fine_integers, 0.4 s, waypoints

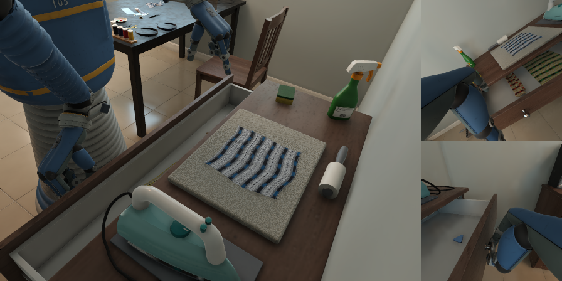R 509 -307 33, 52 -5 -85, -7 -100 2, 0, tips 21 51 196, 31 83 198, 11 72 101, -19 69 90. L 511 340 241, 0 0 -100, -100 0 0, 107, tips 27 16 197, 26 -165 198, 10 -70 120, -18 -65 107. Camera 1048 -559 730, -36 66 -65, 84 54 8
50876,-30697,3347,29874,-926,8351,48,2129,5091,19567,3096,8272,19820,1120,7186,10097,-1880,6920,9015,51057,33994,24087,22184,-22202,9,10721,2658,1565,19670,2633,-16523,19762,1036,-6970,11995,-1835,-6463,10653

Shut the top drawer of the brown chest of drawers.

63270,-30290,4093,29944,-829,8575,8,2973,7611,18793,3578,5811,18742,1117,7181,10104,-1880,6954,8990,51035,34007,24079,22178,-22200,-20,10706,2677,1568,19671,2636,-16527,19760,1033,-6971,12008,-1836,-6413,10629
